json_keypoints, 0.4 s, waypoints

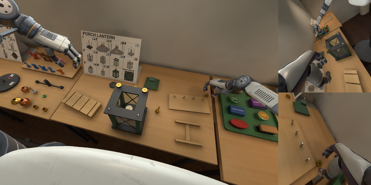R 666 -316 809, 0 0 -100, 77 63 0, 42, tips 15 19 124, 23 75 125, 6 75 125, -10 40 66, -21 39 59. L 426 394 1107, 0 0 -100, -25 97 0, 44, tips 15 -17 124, 24 -77 125, 6 -76 125, -10 -40 66, -21 -39 59. Base. Head 14 55. Camera 121 17 1455, 56 14 -82, 24 -97 0
{"right": {"points": [665.7, -316.0, 929.0, 642.2, -335.9, 809.0, 689.9, -296.9, 809.0], "thumb": [14.5, 18.8, 124.0], "index": [23.5, 75.5, 125.0], "middle": [6.0, 75.4, 125.1], "ring": [-10.0, 40.3, 65.9], "little": [-21.1, 39.3, 59.5]}, "left": {"points": [425.9, 393.6, 1227.1, 417.7, 424.6, 1107.1, 433.7, 362.8, 1107.1], "thumb": [15.0, -17.4, 124.1], "index": [23.7, -76.5, 125.1], "middle": [5.9, -75.9, 125.0], "ring": [-9.5, -40.3, 65.6], "little": [-21.5, -39.3, 59.2]}, "base": [0.0, 0.0, 0.000], "head": [0.240, 0.961]}

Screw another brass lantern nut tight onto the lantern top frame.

{"right": {"points": [669.7, -318.2, 922.7, 646.1, -338.2, 802.7, 694.0, -299.0, 802.8], "thumb": [14.6, 18.7, 124.0], "index": [23.8, 75.3, 124.9], "middle": [6.0, 75.6, 125.1], "ring": [-10.2, 40.1, 65.5], "little": [-21.2, 39.3, 59.4]}, "left": {"points": [425.4, 393.5, 1227.0, 417.4, 424.5, 1107.1, 433.2, 362.8, 1107.0], "thumb": [15.1, -17.1, 124.1], "index": [23.6, -76.7, 125.1], "middle": [5.8, -75.9, 124.9], "ring": [-9.6, -40.4, 65.3], "little": [-21.3, -39.6, 58.8]}, "base": [0.0, 0.1, 0.000]}
